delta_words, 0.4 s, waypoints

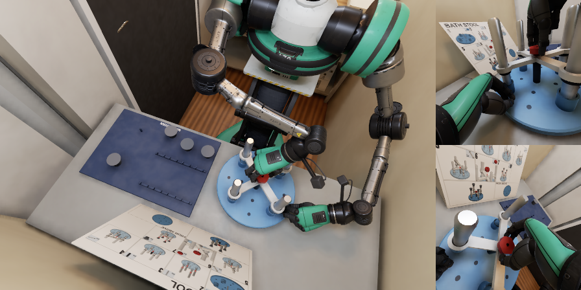R 159 670 228, 3 100 0, -99 3 -14, 40, tips 14 18 124, 24 74 126, 6 73 125, -10 43 56, -22 42 51. L 254 766 148, -44 83 35, 87 29 40, 0, tips 16 -44 123, 23 -51 125, 6 -48 123, -10 -43 56, -22 -42 51. Base. Camera 804, 2 89 45, 100 -2 0

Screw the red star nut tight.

R right 1 near 2 tipnear 1 ccw 46 open 20t500491500i500511499m500513499r500498504l501497504 L right 1 down 7 away 1 tipaway 1t502484493i498509496m499506498r500500500l501501501 B500500500
